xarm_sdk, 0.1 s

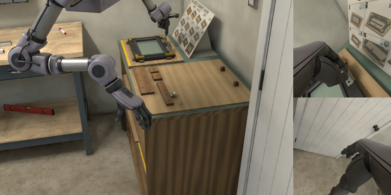R 256 -318 173, -1 -10 -100, 100 5 -2, 96, tips 15 -12 123, 26 105 124, 5 106 125, -16 106 122, -40 102 103. L 47 799 100, 0 7 -100, 34 -94 -6, 0, tips 14 -38 125, 21 -54 126, 5 -43 68, -12 -41 60, -27 -39 55. Base. Camera 652 -1211 843, -31 81 -51, 94 33 -4
right.set_servo_cartesian([256.5, -317.8, 173.3, -179.1, 5.5, 92.8])
right.set_gripper_position(850)
right.move_thumb(15.0, -12.0, 123.1)
right.move_index(25.9, 105.4, 124.4)
right.move_middle(5.0, 106.2, 125.3)
right.move_ring(-16.1, 106.2, 121.7)
right.move_little(-39.7, 102.0, 103.2)
left.set_servo_cartesian([46.6, 798.9, 100.4, -176.3, -1.1, 20.0])
left.set_gripper_position(0)
left.move_thumb(14.1, -38.2, 124.6)
left.move_index(21.0, -54.1, 125.9)
left.move_middle(5.0, -43.4, 68.3)
left.move_ring(-11.5, -41.1, 60.4)
left.move_little(-27.4, -38.9, 54.8)
base.move(0.0, 0.0, 0.0)

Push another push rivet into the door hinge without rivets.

right.set_servo_cartesian([256.7, -317.8, 173.3, -179.1, 5.5, 92.8])
right.move_thumb(15.0, -11.9, 123.1)
left.set_servo_cartesian([13.4, 823.4, 89.2, -177.2, -0.4, 27.7])
left.set_gripper_position(1)
left.move_thumb(16.0, -44.7, 122.6)
left.move_index(20.1, -47.7, 123.6)
left.move_middle(5.0, -43.5, 69.0)
left.move_ring(-11.4, -41.2, 60.3)
left.move_little(-27.2, -39.0, 54.7)
base.move(0.0, 0.1, 0.0)
